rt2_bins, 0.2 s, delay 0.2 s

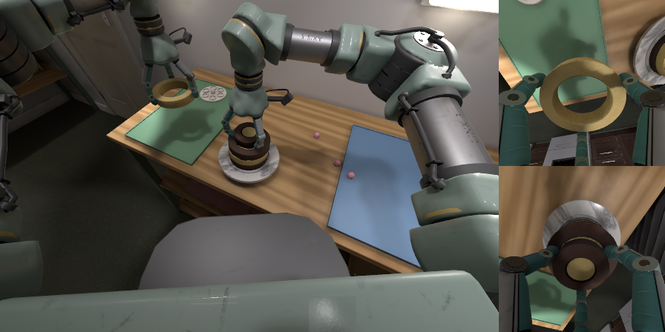R 475 -22 143, 1 0 -100, -81 58 -1, 77, tips 0 -47 146, 40 22 146, -41 23 146. L 619 198 196, 0 0 -100, -26 -96 0, 118, tips 0 68 148, 58 -33 148, -57 -33 148. Base. Camera 99 -3 510, 58 -3 -81, -5 -100 0

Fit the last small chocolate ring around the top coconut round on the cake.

0 128 128 129 128 128 128 113 128 121 129 138 133 129 118 133 129 128 128 128 128 128 128 71 128 128 128 128 128 128 128 128 128 128 128 128
